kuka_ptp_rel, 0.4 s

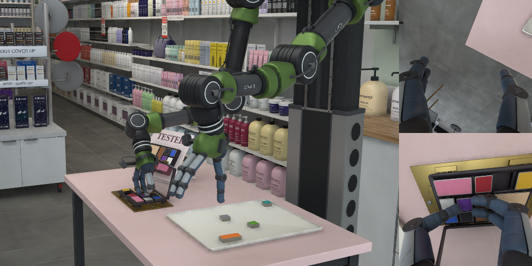R joints 23 4 80 40 -88 82, 470 -307 883, 0 0 -100, -30 -95 0, 17, tips 0 -16 128, 12 17 132, -12 18 131. L joints 0 50 39 0 -111 0, 736 220 1065, 30 0 -95, -95 0 -30, 126, tips 0 75 145, 12 -74 147, -12 -74 147. Torso joints 816. Base. Camera 1583 1071 1439, -69 -70 -19, -71 70 1

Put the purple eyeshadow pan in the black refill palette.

R: GRIP(19.2)
R: SET_thumb({thumb_x 0.0, thumb_y -8.3, thumb_z 3.4})
R: SET_index({index_x 0.0, index_y 6.5, index_z 2.5})
R: SET_middle({middle_x 0.0, middle_y 6.4, middle_z 2.3})
